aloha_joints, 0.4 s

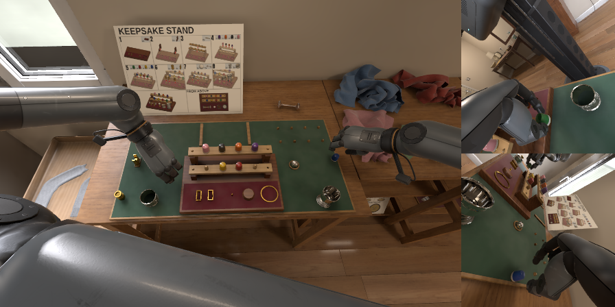R joints 58 80 -83 108 118 -20 -75, 560 -230 73, 38 4 -93, 14 99 10, 17, tips 17 23 124, 26 69 125, 6 44 75, -13 40 66. L joints 30 93 -55 126 124 -59 -110, 348 252 81, 13 -17 -98, 62 78 -5, 7, tips 17 -29 123, 25 -60 125, 6 -44 68, -13 -41 60. Torso joints 676. Base. Head 14 58. Camera 117 17 637, 51 13 -85, 24 -97 0
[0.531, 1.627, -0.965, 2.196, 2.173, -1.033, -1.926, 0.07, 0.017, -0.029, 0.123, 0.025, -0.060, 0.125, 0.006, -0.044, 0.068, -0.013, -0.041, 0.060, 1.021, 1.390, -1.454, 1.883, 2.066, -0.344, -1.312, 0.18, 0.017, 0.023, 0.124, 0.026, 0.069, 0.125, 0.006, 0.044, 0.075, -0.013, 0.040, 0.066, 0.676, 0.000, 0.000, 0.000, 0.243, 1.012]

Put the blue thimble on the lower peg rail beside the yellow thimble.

[0.689, 1.569, -0.965, 2.311, 2.106, -0.930, -1.523, 0.00, 0.018, -0.033, 0.123, 0.025, -0.057, 0.124, 0.006, -0.044, 0.069, -0.013, -0.041, 0.060, 1.045, 1.393, -1.479, 1.885, 2.084, -0.338, -1.321, 0.18, 0.017, 0.023, 0.124, 0.025, 0.069, 0.125, 0.006, 0.043, 0.075, -0.013, 0.041, 0.067, 0.675, 0.000, 0.000, 0.000, 0.242, 1.012]
